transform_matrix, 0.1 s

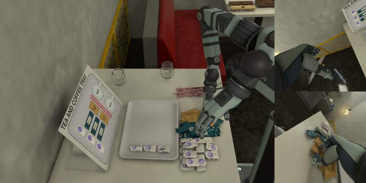R 184 -245 9, 14 8 -99, 60 79 15, 11, tips 14 22 91, 15 54 92, 5 36 62, -8 34 56. L 471 116 457, 0 0 -100, -100 0 0, 81, tips 13 10 103, 18 -89 104, 3 -89 105, -11 -90 102. Base. Camera 842 529 1065, -27 -70 -66, -91 42 -7
right matrix: -0.791 0.595 0.142 0.184 0.608 0.790 0.075 -0.245 -0.067 0.146 -0.987 0.009; gripper: 0.011; thumb: 0.014 0.022 0.091; index: 0.015 0.054 0.092; middle: 0.005 0.036 0.062; ring: -0.008 0.034 0.056
left matrix: 0.000 -1.000 -0.002 0.471 -1.000 0.000 0.002 0.116 -0.002 0.002 -1.000 0.457; gripper: 0.081; thumb: 0.013 0.010 0.103; index: 0.018 -0.089 0.104; middle: 0.003 -0.089 0.105; ring: -0.011 -0.090 0.102
base: 0.000 0.000 0.000

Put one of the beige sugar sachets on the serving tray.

right matrix: -0.791 0.595 0.142 0.185 0.608 0.790 0.075 -0.245 -0.067 0.146 -0.987 0.009; gripper: 0.006; thumb: 0.015 0.026 0.091; index: 0.016 0.049 0.092
left matrix: 0.000 -1.000 -0.003 0.471 -1.000 0.000 0.002 0.115 -0.002 0.003 -1.000 0.457
